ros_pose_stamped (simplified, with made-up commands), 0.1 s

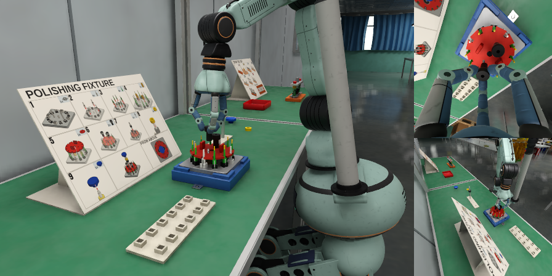R 243 305 144, 4 10 -99, -100 -7 -5, 21, tips 0 -19 146, 17 9 146, -16 9 146. Base. Camera -66 1028 347, 38 -88 -29, -92 -40 0
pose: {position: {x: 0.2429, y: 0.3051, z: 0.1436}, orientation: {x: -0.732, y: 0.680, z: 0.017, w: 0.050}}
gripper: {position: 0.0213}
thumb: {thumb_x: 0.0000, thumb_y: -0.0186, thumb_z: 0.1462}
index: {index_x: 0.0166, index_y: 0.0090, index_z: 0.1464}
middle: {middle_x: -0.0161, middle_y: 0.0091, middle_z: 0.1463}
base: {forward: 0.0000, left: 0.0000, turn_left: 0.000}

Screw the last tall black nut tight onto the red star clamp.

pose: {position: {x: 0.2409, y: 0.3130, z: 0.1287}, orientation: {x: -0.737, y: 0.673, z: 0.021, w: 0.051}}
gripper: {position: 0.0064}
thumb: {thumb_x: 0.0000, thumb_y: -0.0140, thumb_z: 0.1444}
index: {index_x: 0.0102, index_y: 0.0056, index_z: 0.1434}
middle: {middle_x: -0.0099, middle_y: 0.0058, middle_z: 0.1435}
base: {forward: -0.0001, left: 0.0002, turn_left: 0.000}
